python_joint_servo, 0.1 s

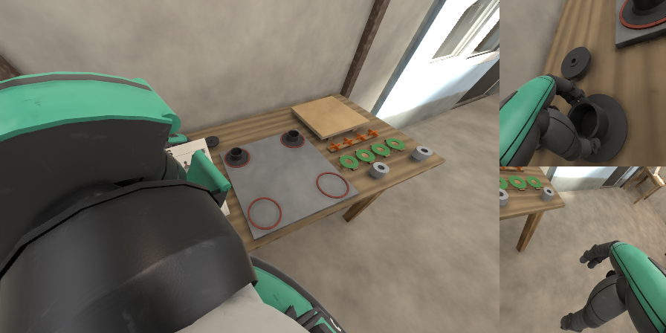R joints -24 119 26 111 94 -43 31, 512 -290 324, 0 0 -100, 98 18 0, 84, tips 15 -3 125, 24 96 126, 6 97 125, -10 40 66, -21 40 59. L joints 107 123 -136 72 137 -30 -68, 156 712 21, 0 0 -100, -97 -24 0, 51, tips 15 -12 124, 24 -78 125, 6 -79 125, -10 -40 61, -21 -39 55. Torso joints 313. Base. Head 52 48. Camera 74 62 587, 37 53 -77, 79 -61 -5
right.servo_j([-0.421, 2.086, 0.453, 1.932, 1.649, -0.755, 0.541])
right.gripper.move(0.084)
right.move_thumb(0.015, -0.003, 0.125)
right.move_index(0.024, 0.096, 0.126)
right.move_middle(0.006, 0.097, 0.125)
right.move_ring(-0.010, 0.040, 0.066)
right.move_little(-0.021, 0.040, 0.059)
left.servo_j([1.868, 2.138, -2.379, 1.253, 2.392, -0.526, -1.188])
left.gripper.move(0.051)
left.move_thumb(0.015, -0.012, 0.124)
left.move_index(0.024, -0.078, 0.125)
left.move_middle(0.006, -0.079, 0.125)
left.move_ring(-0.010, -0.040, 0.061)
left.move_little(-0.021, -0.039, 0.055)
torso.move(0.313)
base.move(0.000, 0.000, 0.000)
head.move(0.909, 0.839)

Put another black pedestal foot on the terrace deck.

right.servo_j([-0.420, 2.084, 0.453, 1.932, 1.649, -0.755, 0.540])
right.move_thumb(0.015, -0.003, 0.124)
right.move_index(0.024, 0.097, 0.126)
right.move_ring(-0.010, 0.040, 0.065)
left.servo_j([1.790, 2.147, -2.302, 1.302, 2.375, -0.529, -1.147])
left.gripper.move(0.036)
left.move_thumb(0.018, -0.046, 0.116)
left.move_index(0.022, -0.060, 0.122)
left.move_middle(0.006, -0.061, 0.120)
left.move_ring(-0.010, -0.041, 0.058)
left.move_little(-0.021, -0.039, 0.053)
head.move(0.906, 0.838)
